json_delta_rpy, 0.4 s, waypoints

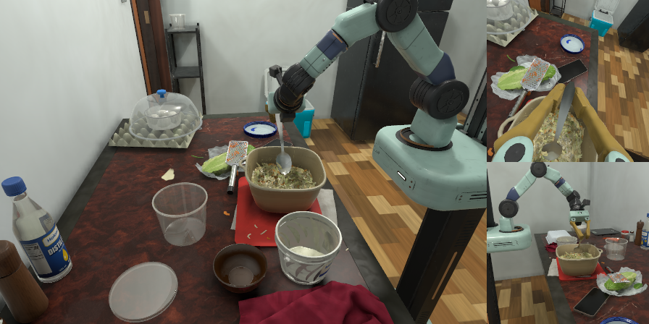R 364 -185 959, 0 -75 -66, -100 0 0, 11. Camera 534 583 1281, -8 -85 -51, -100 10 -1

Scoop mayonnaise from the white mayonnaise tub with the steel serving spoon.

{"arm": {"position": {"x": -0.1, "y": 0.0, "z": 0.1}, "grip": 0.00}}
